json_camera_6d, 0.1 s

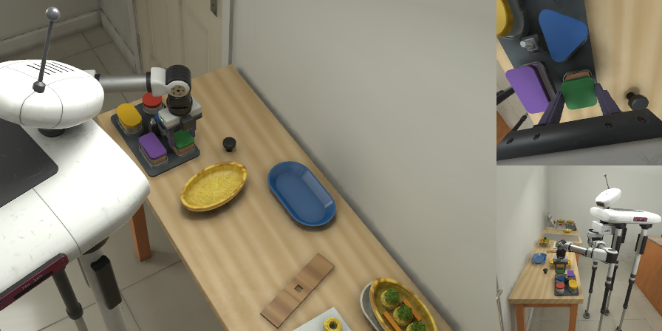R -189 -81 1768, -4 61 79, 83 -41 37, 56. Base. Camera 1418, 5 -61 -79
{"arm": {"position": [-0.189, -0.081, 1.768], "rotation": [-0.550, -0.675, 0.491, 0.834, -0.413, 0.366], "gripper": 0.056}, "base": [0.000, 0.000, 0.000]}

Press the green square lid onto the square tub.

{"arm": {"position": [-0.190, -0.080, 1.769], "rotation": [-0.551, -0.675, 0.491, 0.834, -0.414, 0.366], "gripper": 0.043}, "base": [0.000, 0.000, 0.000]}
